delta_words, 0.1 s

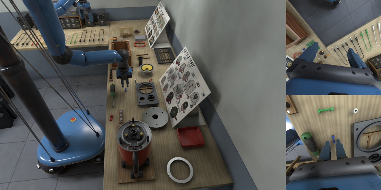R -118 789 892, 0 100 0, 99 0 11, 20. L -447 571 1438, 0 100 0, -80 0 60, 94. Base. Camera 841, 0 70 71, 100 0 0

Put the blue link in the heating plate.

R down 10 tipaway 0 L right 0 B500500500
